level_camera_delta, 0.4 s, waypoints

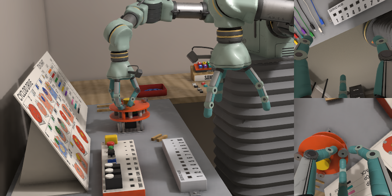R -105 388 1546, 0 100 0, -97 0 -25, 32, tips 0 -24 146, 20 12 146, -21 12 147. L 184 286 1078, 0 100 0, -21 0 98, 142, tips 0 82 147, 71 -41 147, -71 -41 147. Base. Camera 494, -1 23 97, 100 6 0

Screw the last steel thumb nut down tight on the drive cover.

R500502500500500500491t500504500i496498500m505498500 L500500500500500500500 B500500500
